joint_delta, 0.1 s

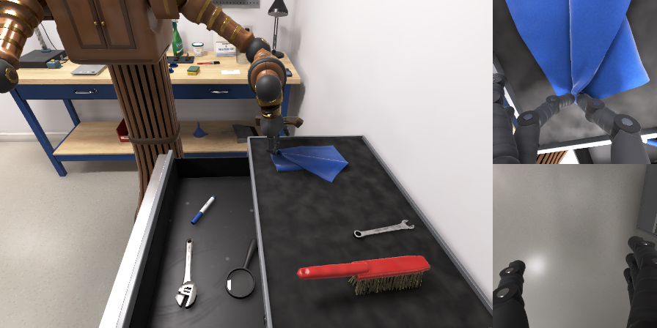R joints 54 0 62 0 -115 -90, 700 -237 315, 0 0 -100, 0 100 0, 126, tips 0 -75 145, 23 74 147, 0 74 147, -23 74 147. L joints -1 57 96 46 -98 160, 421 577 190, -9 18 -98, 91 -39 -16, 1, tips 0 11 144, 23 -88 140, 0 -8 145, -23 -86 141. Torso joints 906. Camera 1132 426 708, -77 6 -63, 6 100 2

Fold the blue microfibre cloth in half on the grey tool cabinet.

L501510507511495506519t500510501i500487491m500487501r500485489
